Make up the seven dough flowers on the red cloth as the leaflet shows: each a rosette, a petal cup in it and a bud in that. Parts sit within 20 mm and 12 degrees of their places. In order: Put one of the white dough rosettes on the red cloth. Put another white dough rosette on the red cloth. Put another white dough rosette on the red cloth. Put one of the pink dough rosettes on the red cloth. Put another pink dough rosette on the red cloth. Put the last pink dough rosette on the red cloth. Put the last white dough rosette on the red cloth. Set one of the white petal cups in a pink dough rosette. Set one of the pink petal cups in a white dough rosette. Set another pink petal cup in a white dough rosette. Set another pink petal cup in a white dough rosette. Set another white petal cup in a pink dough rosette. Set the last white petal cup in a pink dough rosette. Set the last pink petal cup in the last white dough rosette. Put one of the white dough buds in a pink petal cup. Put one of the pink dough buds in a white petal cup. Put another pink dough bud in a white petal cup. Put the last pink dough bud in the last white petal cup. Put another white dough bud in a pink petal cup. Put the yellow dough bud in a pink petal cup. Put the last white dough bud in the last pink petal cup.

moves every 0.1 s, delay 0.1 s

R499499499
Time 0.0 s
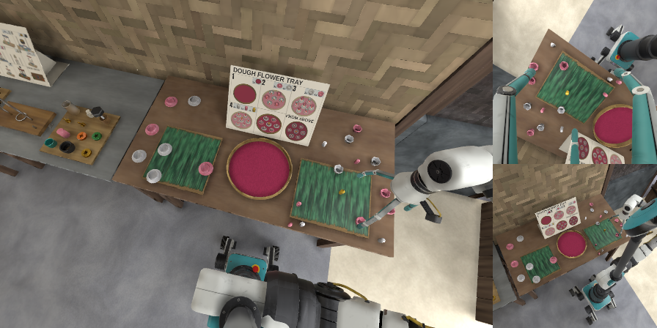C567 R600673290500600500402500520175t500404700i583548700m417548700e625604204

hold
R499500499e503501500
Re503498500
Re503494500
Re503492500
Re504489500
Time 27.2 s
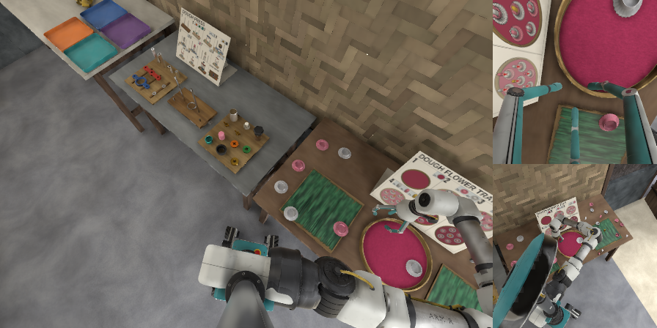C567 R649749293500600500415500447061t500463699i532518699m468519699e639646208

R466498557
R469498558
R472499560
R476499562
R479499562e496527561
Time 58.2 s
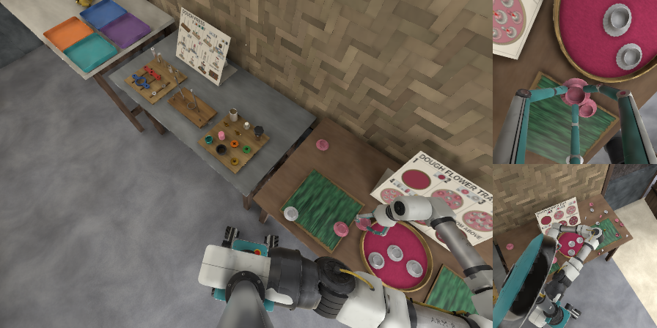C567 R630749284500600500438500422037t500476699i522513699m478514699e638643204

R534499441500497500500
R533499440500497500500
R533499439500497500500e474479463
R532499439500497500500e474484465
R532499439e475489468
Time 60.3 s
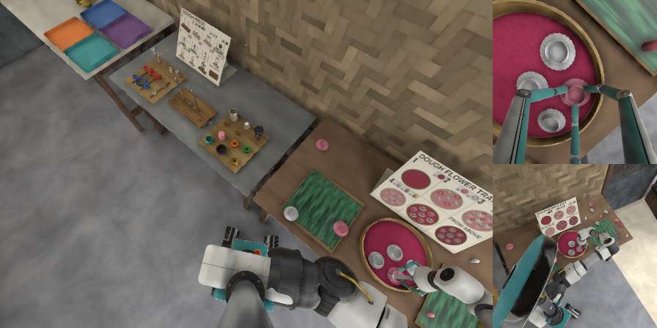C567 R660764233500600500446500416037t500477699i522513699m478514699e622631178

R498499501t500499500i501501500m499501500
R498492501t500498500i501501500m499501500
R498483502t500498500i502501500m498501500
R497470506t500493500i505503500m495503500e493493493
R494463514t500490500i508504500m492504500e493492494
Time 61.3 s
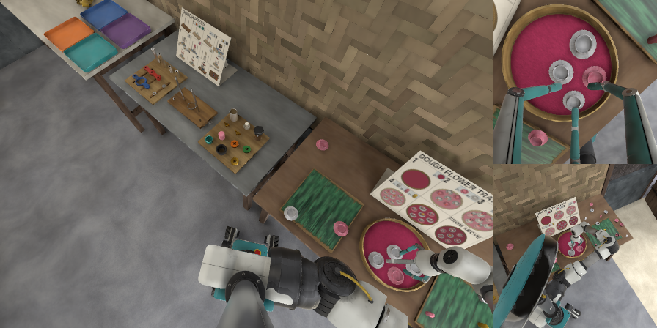C567 R654749249499600500446500416061t500463699i532518699m468519699e622627179

R475498565e529522538
R475499565e528526539
R475499565e527529542
R476498565e525532544
R476498564
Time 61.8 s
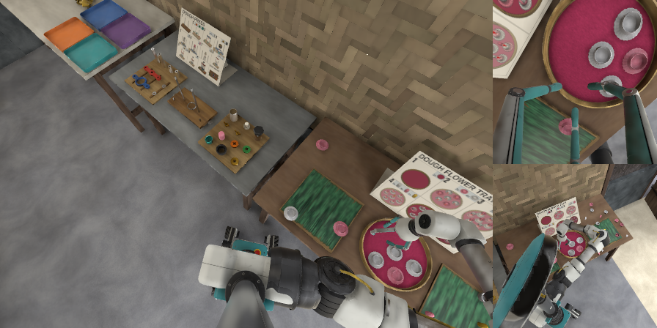C567 R644749277499600500446500416061t500463700i532518699m468519699e633636195

R476499564
R475498564
R475498565
R475498564
R475498564
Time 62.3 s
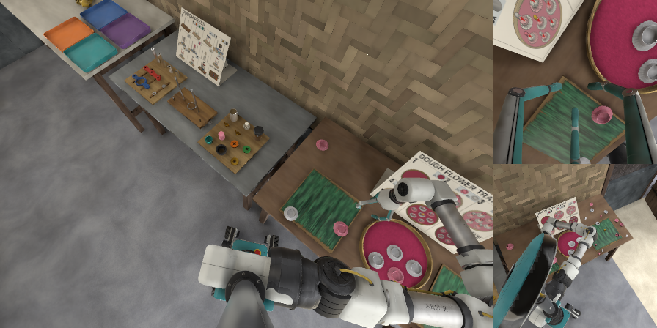C567 R634749305499600500445499416061t500463700i532518699m468519699e642652216

R475498564
R475498564
R476498564e493528563
R476498564e489523564
R475498563
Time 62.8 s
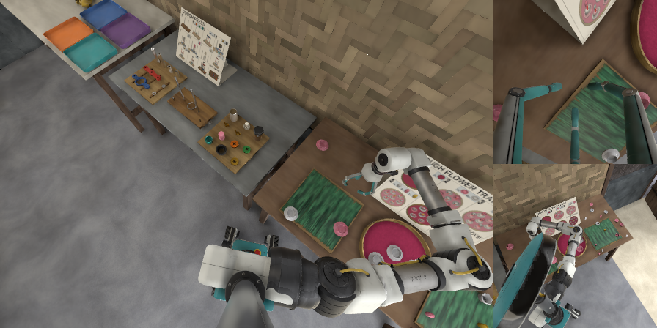C567 R624749332498600500445499416061t500463700i532518699m468519699e642667242

R475498563
R475498563
R476498564
R476498563
R475498563
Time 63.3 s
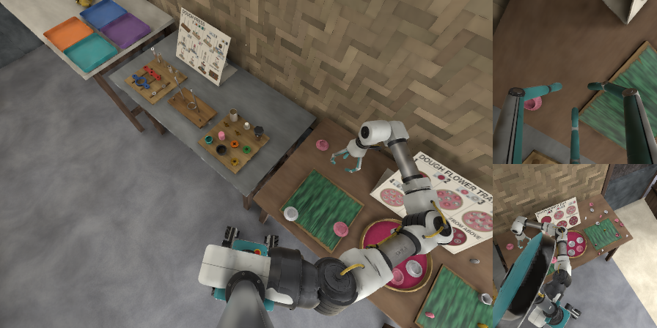C567 R614749360498600500445499416061t500463700i532518699m468519699e634675270

R475498563
R476499561
R478501557
R482507545
R487512532
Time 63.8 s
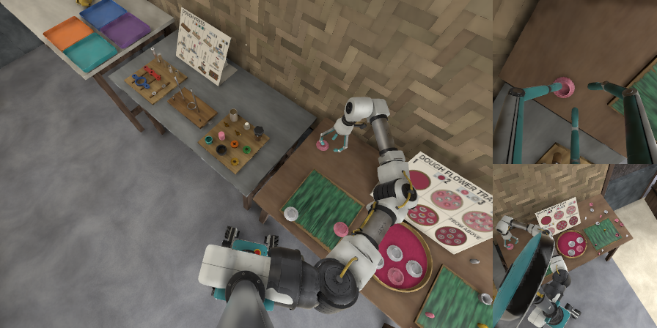C567 R605749386498600499445499416061t500463700i532518699m468519699e618676295

R493515517
R496514507
R498510501501500499500
hold
hold
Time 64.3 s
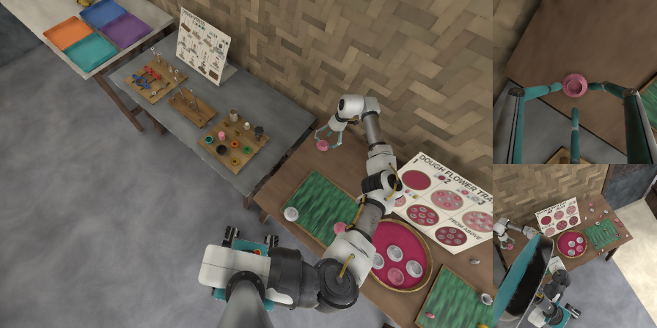C567 R603755392499600500445499416061t500463700i532518699m468519699e610677303

hold
hold
R500506499t500501500
R500514499500500499500t500505499i495497500m505497500
R500520498t500502500i499499501m501499501
R499521499t500502500i498499500m502499500
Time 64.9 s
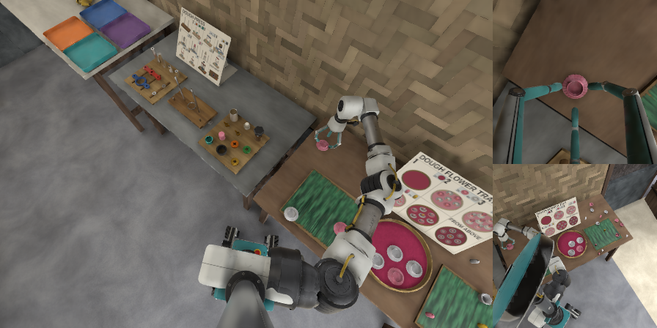C567 R603758393499600500445500416059t500464700i531518699m469518699e610678303

R499518499t500507499i493496499m507496499
R499514498t500501500i499500500m501499500
R499508499
Rm496502501
hold
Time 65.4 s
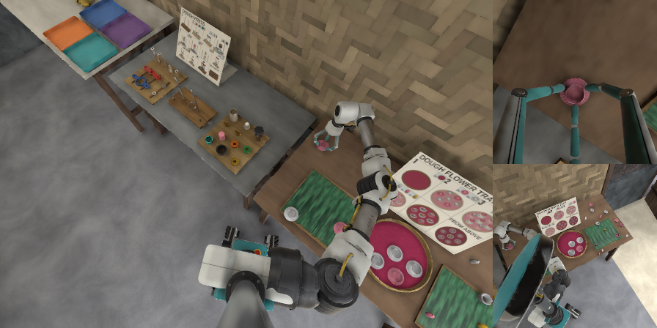C567 R603765392500600500445500416051t500468699i527516699m473516699e608681303

hold
Rt500503500i498498500m503498500
Rt500505500i496497500m505497500
Rt500505500
Rt500505500i496498500m505497500
Rt500505500i496498500m505497500
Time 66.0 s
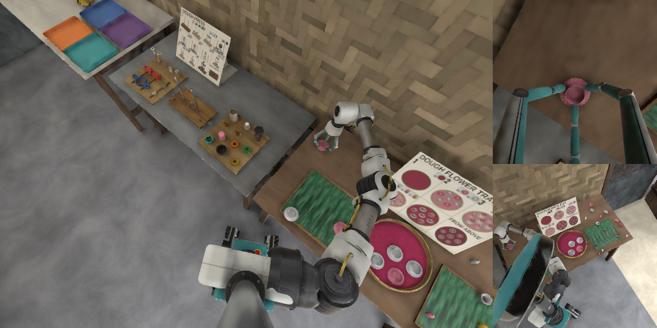C567 R603766393500600500445500416045t500471699i525514699m475514700e608681303

Rt500505500i496498500m505497500
R498497499t500501499i498499499m502499499
R499489499t500505498i493496498m507496497
R499479499t500509497i488493496m513493495
R499469499t500511497i486492495m515491495
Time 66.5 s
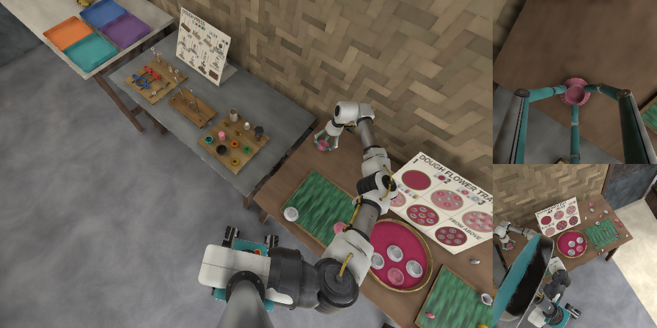C567 R603764392500600500445500416039t500474699i523513699m478513699e608681303

R498466499i486492496m514492496
R499475498m513492496
R499486499
hold
hold
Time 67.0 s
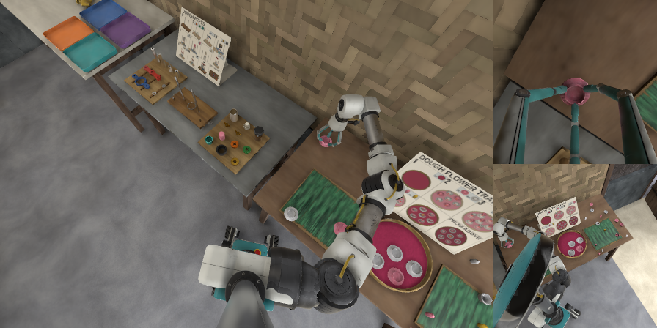C567 R603755392500600500445500416038t500475699i523513699m479512699e610677303

hold
hold
R502490492
R506482484
R514480470
R520484457
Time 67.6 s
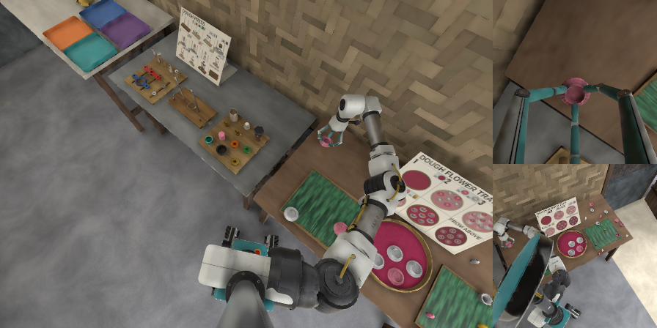C567 R604752390500600500446500416038t500475699i523513699m479512699e613676300

R525491447
R528495442
R529498440
R528499439
R528498439i487491496
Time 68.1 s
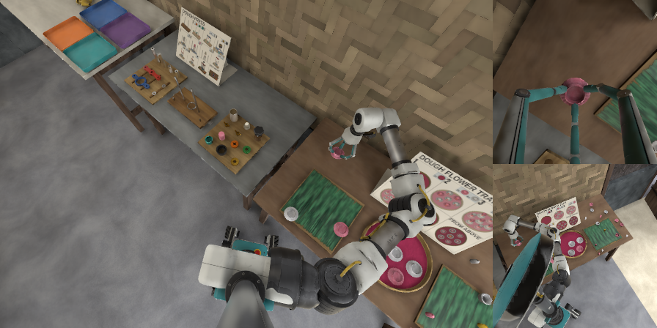C567 R615749370501600501445501416038t500475699i523513699m479512699e629675280

R528498440
R529498440
R529498440
R531498441
R531498441
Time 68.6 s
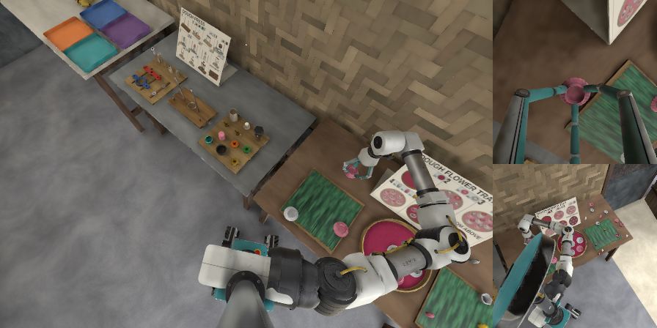C567 R627749344501600501445501416038t500475699i523513699m479512699e640671255

R533498442
R533498443
R535498444
R536498444499500500500
R537498445
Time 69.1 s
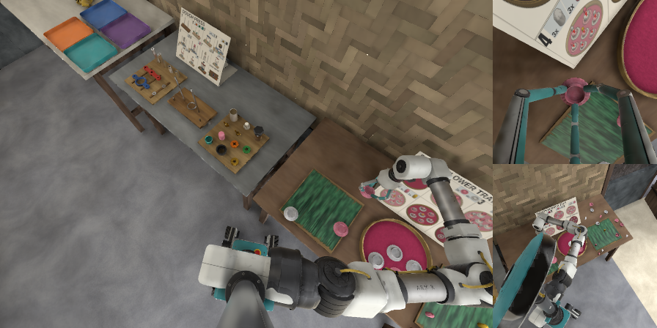C567 R642749320500600501445501416038t500475699i523513699m479512699e643661231

R538498446
R539498446
R540498447e492477463
R540498447
R540498447
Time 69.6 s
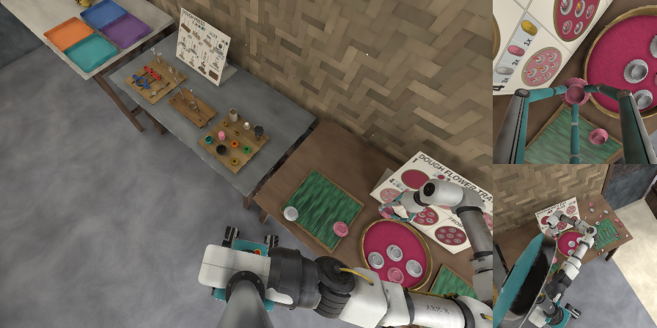C567 R659749297500600500446500416038t500475699i523513699m479512699e641649213

R540498447
R540498447
R540501448
R538505450
R531514459
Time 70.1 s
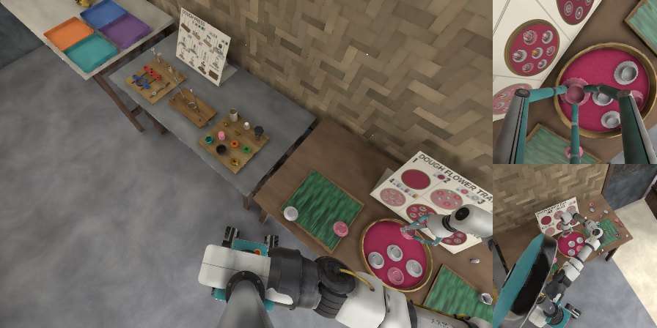C567 R677748275500600500446500416037t500475699i523513699m479512699e637641202

R522521470
R512525483
R504525492i487490496m512492497
R500522497
R499518499
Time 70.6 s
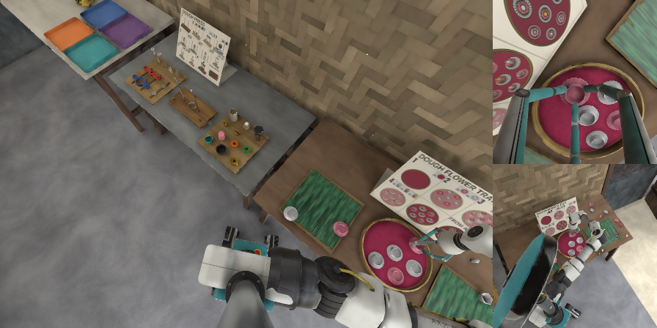C567 R686757263500600500446500416037t500475699i523513699m479512699e636641201

R499513500
R498509500
R498504500
R498501500
hold
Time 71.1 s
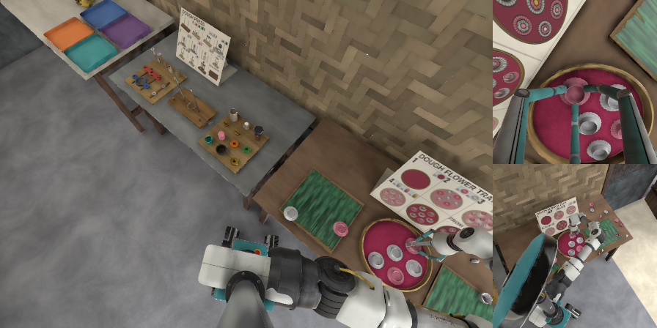C567 R686764263500600500446500416037t500475699i523513699m479512699e637643203

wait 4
R498498500
hold
hold
hold
Rt500505499i493495498m506495498
R498497500t500499500i500500501m500500501
Ri501500500m499501500
R498496500t500499500i501501500m499501500
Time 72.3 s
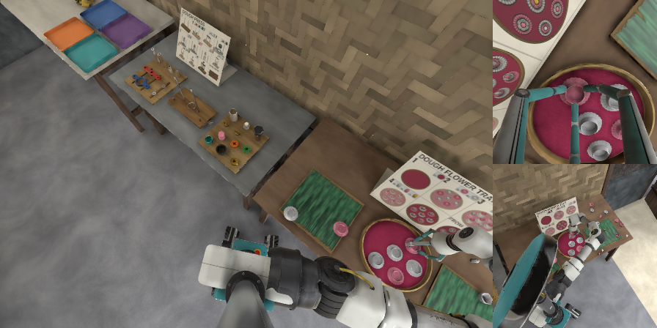C567 R686764263500600500446500416039t500474699i523513699m479512700e637643203

R499490499t500498500i502501499m498501499
R498482500t500497500i502501500m498501500
R495470501t500491500i507504500m491505500e496495491
R489461504m491505500e495494489
R478456513
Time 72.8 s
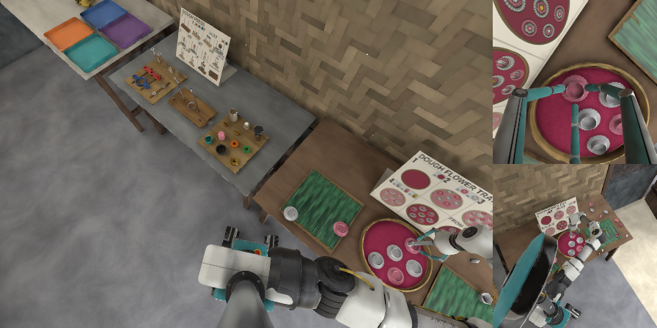C567 R685759263500600500445500416048t500469699i527515699m475515700e636641201

R465457520i502502500
R452467528t500499501
R445478532
R441489534
R440495535e506509510
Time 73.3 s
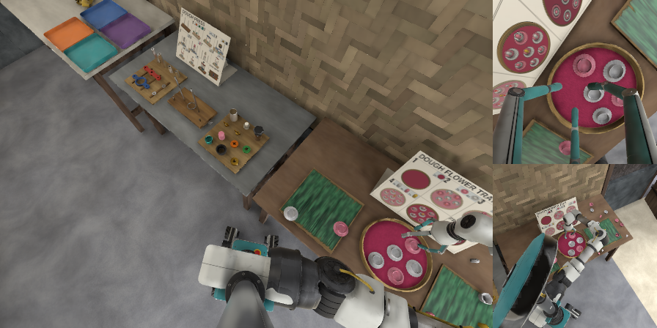C567 R671743272501600500446501416061t500463700i532519699m468519699e634636197

R440498536
R440499536
R440500535
R439500535
R439499535
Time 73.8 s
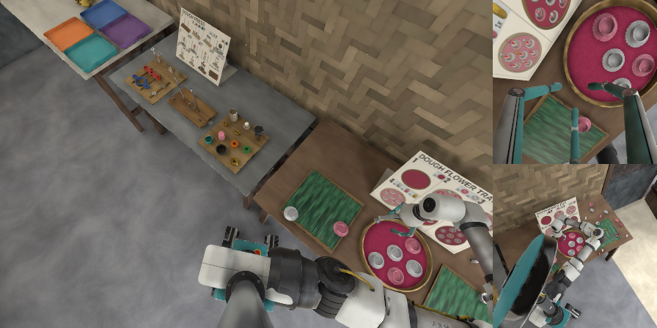C567 R646742287501600500446500416061t500463700i532519699m468519699e637640203

R440498535
R440498535
R440499535
R439499535
R439499535
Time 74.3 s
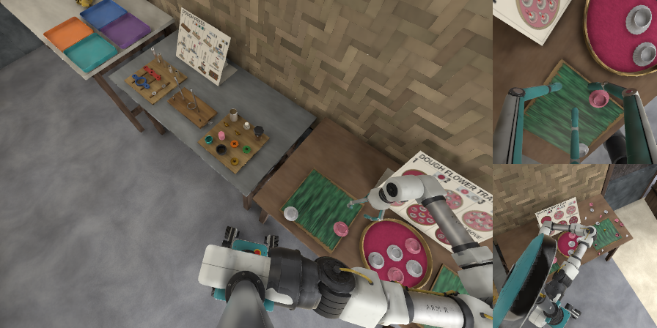C567 R620742302501600500445500416062t500463700i532519699m468519699e642652218

R440499535e500535555
R440499535e496532559
R440498535
R439499535
R439499535
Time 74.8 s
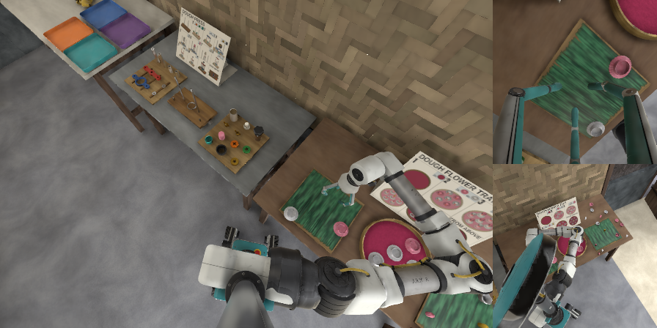C567 R595743318500600500445500416062t500463700i532519699m468519699e642668243

R440499535
R442499533
R446499531
R453499526
R462499521
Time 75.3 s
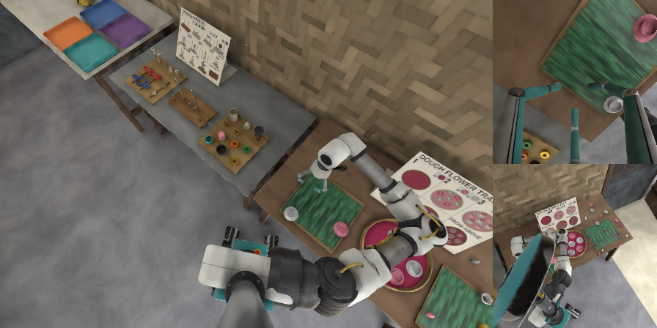C567 R570743332500600499446500416062t500463700i532519699m468519699e633680271

R476499512
hold
R496498501
hold
hold
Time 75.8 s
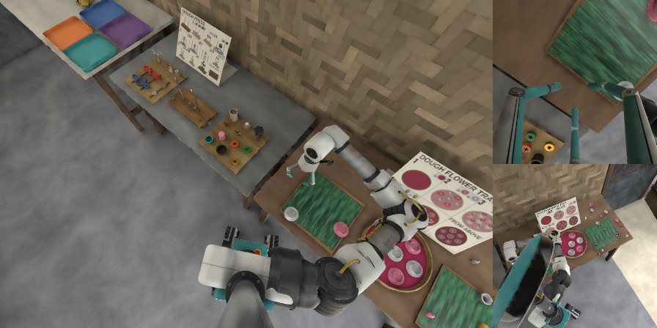C567 R561743338500600500445500416062t500463700i532519699m468519699e627683280

R499499499
hold
hold
R500499498
hold
hold
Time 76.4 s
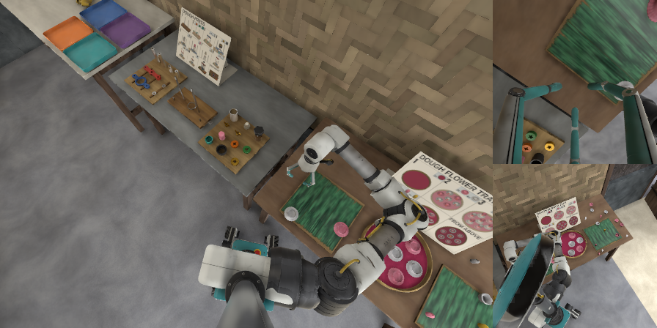C567 R561743338500600500445500416062t500463700i532519699m468519699e627683280

R499499499
hold
hold
B499498499
B495493498
B489485496
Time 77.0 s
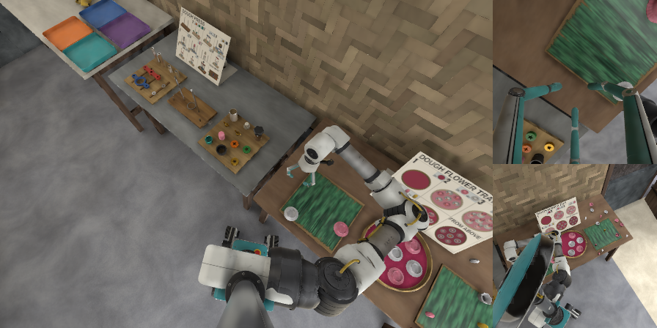C567 R562743337500600500445500416062t500463700i532519699m468519699e628683280

B484476493
B479468491
B474462489
B469456487
B466452485
